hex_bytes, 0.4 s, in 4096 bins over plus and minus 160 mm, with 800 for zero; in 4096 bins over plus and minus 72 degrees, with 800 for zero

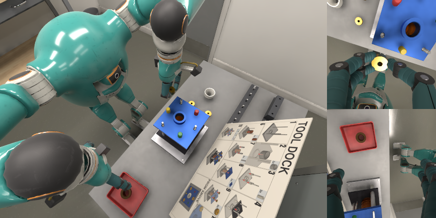R -174 408 50, -12 99 10, -78 -16 61, 126, tips 0 -75 146, 12 74 146, -12 74 147. L 0 413 289, 0 100 1, -37 0 -93, 16, tips 0 17 145, 12 -17 147, -12 -16 146. Base. Camera 634, -5 88 47, 100 6 0

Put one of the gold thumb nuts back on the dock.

8008008008008008000008008008008008008008008008007AAC54806801803505FCC800800800800800800800800800800800800
